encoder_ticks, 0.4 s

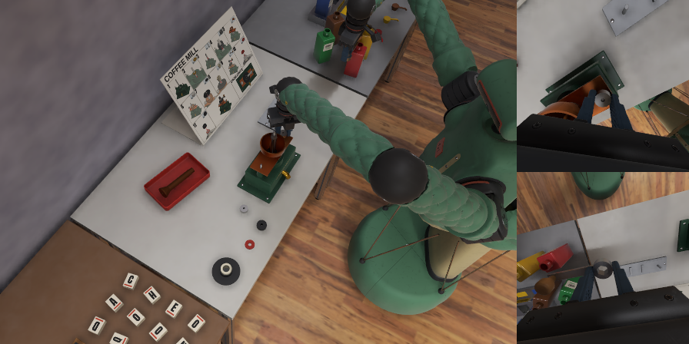R joints 116 67 -84 130 -62 106 -91, 509 -303 241, 0 0 -100, 38 93 0, 34. L joints 140 18 -133 108 134 -61 173, 687 2 146, 0 0 -100, -92 -39 0, 26. Torso joints 481. Camera 691 897 1384, 4 -51 -86, -99 -15 4
3371,2812,1092,3528,1339,3250,1017,34,3639,2249,538,3274,3568,1352,4012,26,481

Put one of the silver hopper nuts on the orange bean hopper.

3372,2811,1092,3527,1340,3252,1017,0,3606,2272,576,3274,3524,1323,3846,0,480
